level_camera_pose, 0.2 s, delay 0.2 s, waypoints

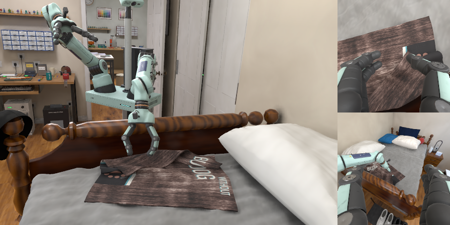R -428 76 1223, 63 39 -67, -73 0 -69, 152, tips 0 -92 177, 15 91 178, -15 91 178. L -95 503 956, 3 89 -45, -98 11 17, 66, tips 0 45 177, 15 -43 179, -15 -44 179. Camera 1526, 2 32 95, 100 -5 0
R393519556563539433427500431152t500500500i500500500m500500500 L476626489503589455402511517066t500500500i500500500m500500500

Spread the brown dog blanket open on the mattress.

R393519556563539432427500432152i500499500 L474626489502590456403511520065t500501500i500500499
